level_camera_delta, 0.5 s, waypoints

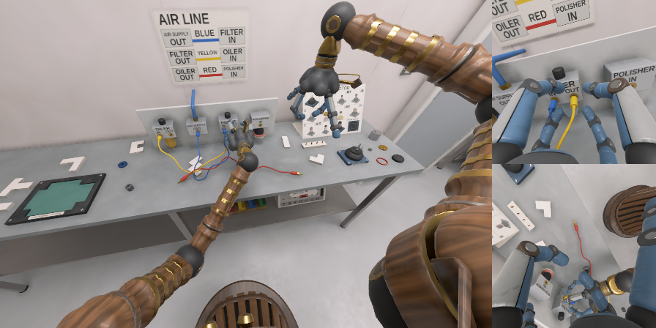R 243 343 573, 0 100 0, -94 0 -35, 34, tips 0 -26 163, 146 0 157, -1 27 163, -146 0 158. L -50 496 721, -21 12 97, 81 -53 24, 62, tips 0 37 179, 37 0 179, -1 -44 180, -37 0 179. Base. Camera 671, 0 73 69, 100 0 0

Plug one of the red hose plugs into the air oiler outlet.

R479504497500492500501t500499500i500500500m500501500r500500500 L462451410502504495493t500500500i500500500m501508499r500500500
